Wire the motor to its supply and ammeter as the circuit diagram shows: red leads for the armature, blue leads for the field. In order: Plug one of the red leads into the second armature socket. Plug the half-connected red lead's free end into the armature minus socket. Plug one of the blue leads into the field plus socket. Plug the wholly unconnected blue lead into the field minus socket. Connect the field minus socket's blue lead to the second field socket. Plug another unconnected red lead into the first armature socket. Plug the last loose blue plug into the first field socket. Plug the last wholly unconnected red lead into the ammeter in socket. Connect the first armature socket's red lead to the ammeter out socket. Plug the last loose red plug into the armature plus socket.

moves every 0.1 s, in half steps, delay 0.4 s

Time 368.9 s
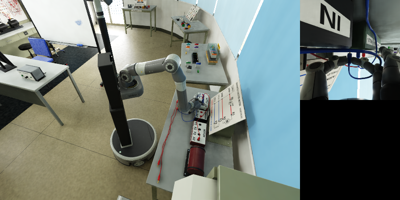C545 R619750480579537549447500585007t500482658i530594677m500512660r470594677e535631459

R500518500
R498518499
R501520498
R501522498
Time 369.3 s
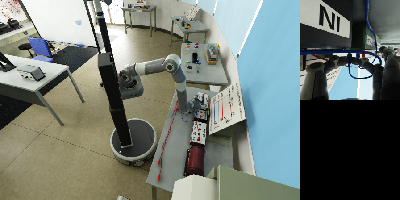C545 R619751480579537549447500585006t500483658i530594676m500512660r470595676e535632459

R500518500
R498520499
hold
hold
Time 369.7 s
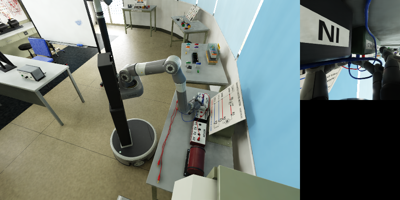C545 R619753480579537549447500585006t500483657i530594676m500512660r470595676e536634458

R499514502
R499508502
R500504500
R500500500
R500498500
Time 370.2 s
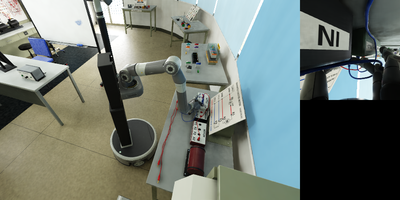C545 R619753480579537549447500585006t500483657i530594676m500512660r470595676e536634458

hold
Rt500511494i500499501m500481489r500498501
Rt500507496i500497502m500487493r500496501
Rt500506497i500498501m500489494r500498501
